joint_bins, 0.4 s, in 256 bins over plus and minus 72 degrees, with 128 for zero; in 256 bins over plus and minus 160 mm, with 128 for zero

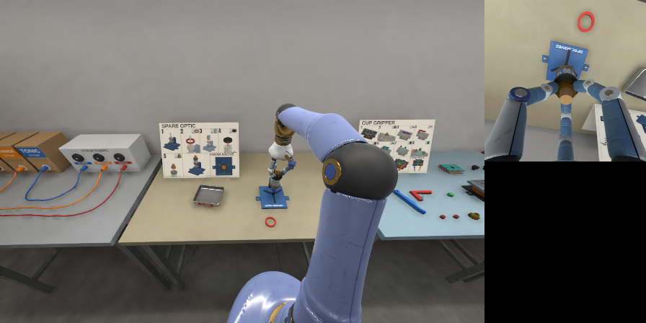R joints 19 21 24 84 -9 77 -67, 533 -14 1027, 0 0 -100, 31 95 0, 25, tips 0 -21 146, 21 11 146, -14 10 145. Torso joints 455. Base. Camera 27 148 1491, 78 -2 -63, -3 -100 0

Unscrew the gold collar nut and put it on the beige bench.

138 130 142 128 123 129 47 18 128 128 128 127 129 128 127 128 128 128 128 128 128
